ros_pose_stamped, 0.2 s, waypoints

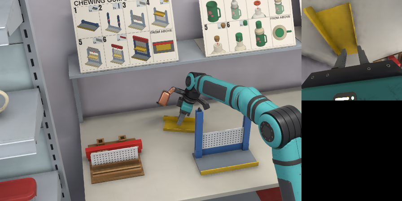R 720 563 55, -2 34 -94, -100 -4 1, 33. Camera -787 334 1168, 81 20 -55, 21 -98 -4
pose: {position: {x: 0.7201, y: 0.5627, z: 0.0552}, orientation: {x: -0.709, y: 0.684, z: 0.126, w: 0.115}}
gripper: {position: 0.0333}

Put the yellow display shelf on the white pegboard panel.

pose: {position: {x: 0.7615, y: 0.6000, z: 0.0518}, orientation: {x: -0.709, y: 0.684, z: 0.126, w: 0.118}}
